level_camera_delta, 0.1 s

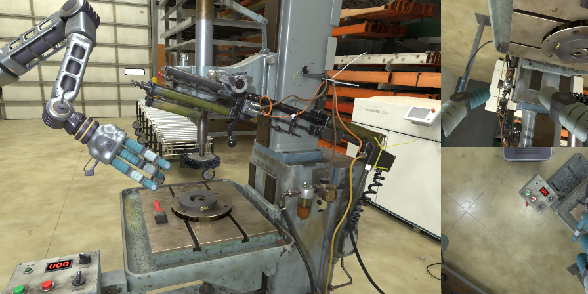R -600 -184 581, 0 100 0, 42 0 91, 202, tips 0 -119 232, 37 116 235, 0 116 235, -37 116 235. L -224 355 960, 77 59 23, -41 18 89, 75, tips 0 53 232, 37 -164 206, 0 -51 235, -37 -164 207. Camera 648, 1 26 97, 100 -3 0

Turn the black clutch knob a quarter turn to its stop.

R500500501500500500500t500500500i500500500m500500500r500500500 L512483472492490487501t500500500m500500500r500500500
